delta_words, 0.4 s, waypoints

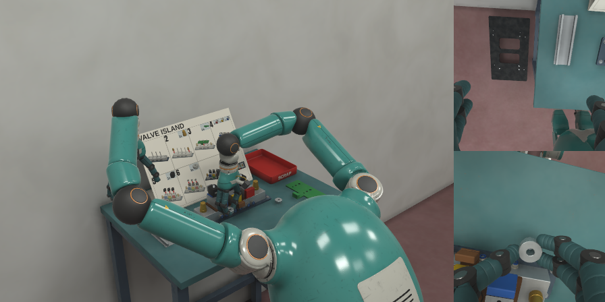R -15 919 1453, 0 100 0, -61 0 -80, 16, tips 0 -18 145, 12 16 146, -12 14 146. L -291 746 1317, 0 100 0, 79 0 61, 126, tips 0 75 145, 12 -74 147, -12 -74 147. Base. Camera 1007, -1 44 90, 100 3 0

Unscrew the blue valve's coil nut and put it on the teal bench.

R right 11 down 58 near 21 cw 15 close 15t500514494i500489496m500489496 L right 0 B500500500
